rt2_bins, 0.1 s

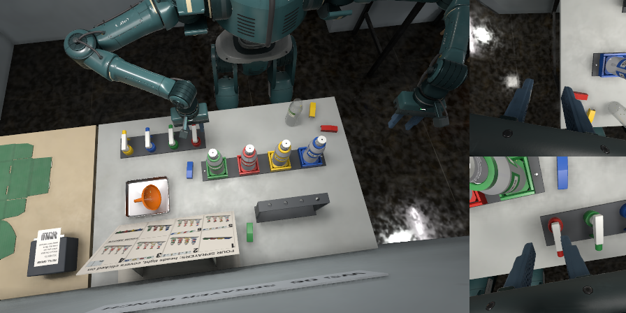R 321 -264 165, 2 0 -100, 3 -100 0, 36. L 434 374 254, 14 -4 -99, -26 -97 0, 40. Base. Camera 749 -167 1021, -34 3 -94, 13 99 -1

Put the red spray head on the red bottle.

0 125 125 118 128 129 129 171 128 128 128 128 128 128 162 128 128 128
